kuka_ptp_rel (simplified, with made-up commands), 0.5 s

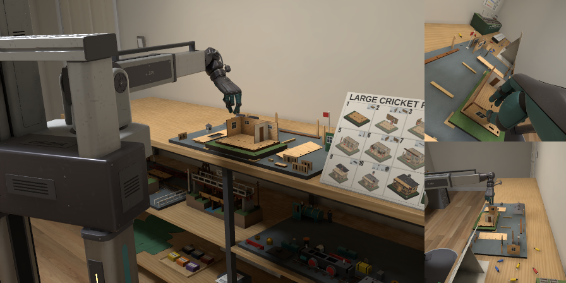R joints 2 89 209 -35 -101 109, 711 -135 149, 2 -1 -100, -40 -92 0, 15, tips 15 32 122, 24 62 123, 7 63 123, -9 32 78, -18 32 70. Torso joints 715. Base. Camera -1009 -857 550, 87 42 -27, 42 -91 -5

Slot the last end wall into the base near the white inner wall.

PTP_REL {A1 0.14, A2 0.00, A3 0.1, A4 0.06, A5 0.08, A6 -0.12}
GRIP(15.3)
SET_base({forward -2.3, left -16.8, turn_left 0.00})
